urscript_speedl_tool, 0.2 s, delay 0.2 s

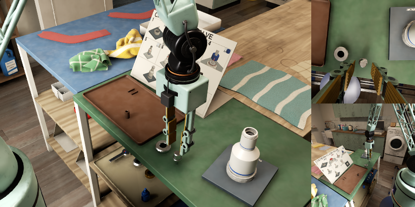R 70 692 702, 0 100 0, 66 0 -75, 46. Camera 793, 0 61 79, 100 0 0

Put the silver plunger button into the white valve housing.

speedl(in_tool([0.003, -0.003, 0.063, 0.00, 0.00, 0.00]), a=5)
rq_move(188)
